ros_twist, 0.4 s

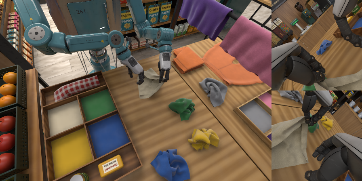R 532 100 864, 0 0 -100, 91 42 0, 38, tips 15 20 125, 21 73 126, 4 73 125. L 603 220 873, 33 -12 -94, -88 33 -35, 0, tips 15 -39 125, 23 -49 125, 3 -47 124. Base. Camera 889 -86 1379, -47 26 -85, 42 91 4

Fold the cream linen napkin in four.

right_twist: {linear: {x: 0.043, y: 0.011, z: -0.023}, angular: {x: 0.00, y: 0.00, z: -0.13}}
right_gripper: {position: 0.047}
right_thumb: {thumb_x: 0.000, thumb_y: -0.013, thumb_z: 0.000}
right_index: {index_x: 0.000, index_y: 0.013, index_z: 0.000}
right_middle: {middle_x: 0.000, middle_y: 0.011, middle_z: 0.000}
left_twist: {linear: {x: 0.000, y: 0.000, z: 0.000}, angular: {x: 0.00, y: 0.00, z: 0.00}}
left_gripper: {position: 0.000}
left_thumb: {thumb_x: 0.000, thumb_y: 0.000, thumb_z: 0.000}
left_index: {index_x: 0.000, index_y: 0.000, index_z: 0.000}
left_middle: {middle_x: 0.000, middle_y: 0.000, middle_z: 0.000}
cmd_vel: {linear: {x: 0.000, y: 0.000}, angular: {z: 0.000}}
